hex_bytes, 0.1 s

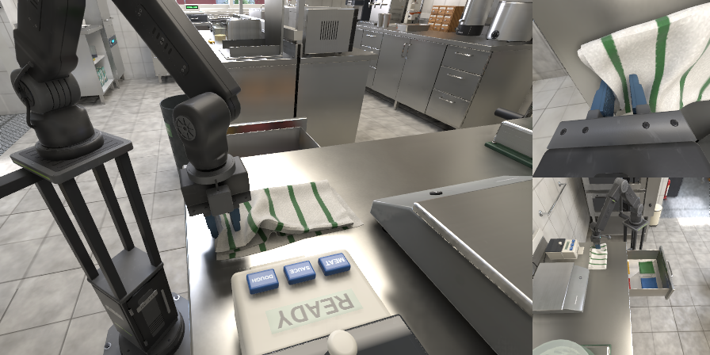R -71 317 345, 8 100 2, 95 -8 32, 26. Camera 1211, 0 55 84, 100 0 0

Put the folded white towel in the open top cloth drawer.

80182F805800800800C6B
